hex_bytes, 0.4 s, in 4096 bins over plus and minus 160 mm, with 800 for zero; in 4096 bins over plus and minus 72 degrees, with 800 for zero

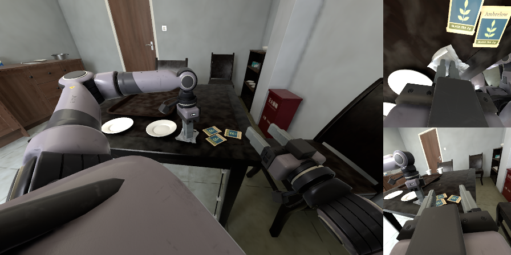R 189 202 287, -23 -9 97, 97 0 23, 60. L -14 306 423, 1 100 0, 42 0 -91, 12. Camera 1080, 0 55 84, 100 0 0

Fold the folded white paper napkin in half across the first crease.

8008008008008008005DA7D684180080A803859E03
